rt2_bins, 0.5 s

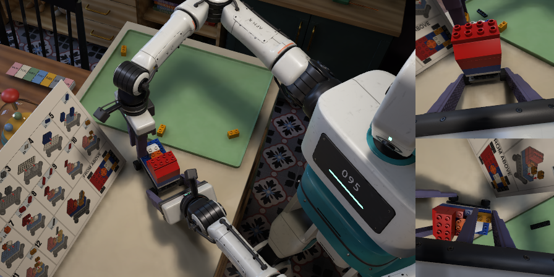R 401 -431 98, 0 0 -100, -2 -100 0, 31. L 372 -330 19, -1 -76 -65, -100 1 0, 89. Base. Camera 658 230 1110, -34 -48 -81, -85 52 5

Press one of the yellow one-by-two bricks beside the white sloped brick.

0 129 127 126 128 128 128 213 128 128 128 128 128 128 96 128 128 128
